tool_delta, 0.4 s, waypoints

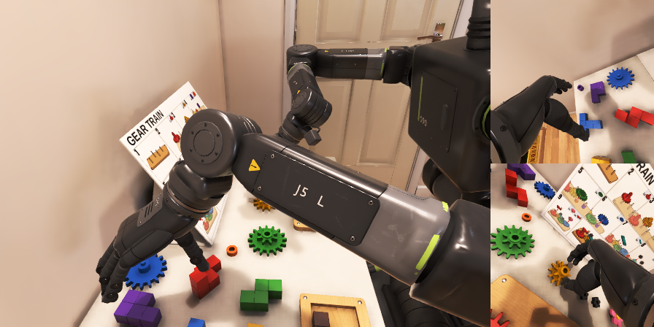R 38 423 614, 0 100 0, -100 0 -4, 36, tips 15 22 124, 24 72 125, 6 72 125, -10 41 66, -22 40 59. L -133 330 274, 0 100 0, 99 0 16, 96, tips 15 12 123, 21 -106 124, 4 -106 125, -13 -107 122, -28 -104 102. Base. Camera 1235, -2 50 86, 100 4 0

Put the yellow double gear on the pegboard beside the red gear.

R501502521500500500498t500502500i500497500m500498500r500500499l500500499 L500500501 B500500500
